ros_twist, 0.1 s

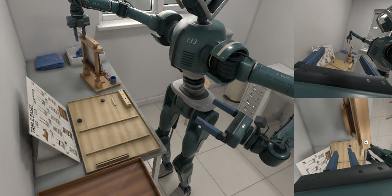R 457 -469 383, 0 -1 -100, -100 -4 0, 30. L 301 380 443, 34 -93 14, -94 -35 0, 110. Base. Camera 750 706 876, -43 -66 -61, -86 51 6

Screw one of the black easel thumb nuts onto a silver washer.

right_twist: {linear: {x: 0.056, y: 0.188, z: -0.014}, angular: {x: -0.03, y: 0.01, z: -0.07}}
right_gripper: {position: 0.035}
left_twist: {linear: {x: 0.000, y: 0.000, z: 0.000}, angular: {x: 0.00, y: 0.00, z: 0.00}}
left_gripper: {position: 0.110}
cmd_vel: {linear: {x: 0.000, y: 0.000}, angular: {z: 0.00}}
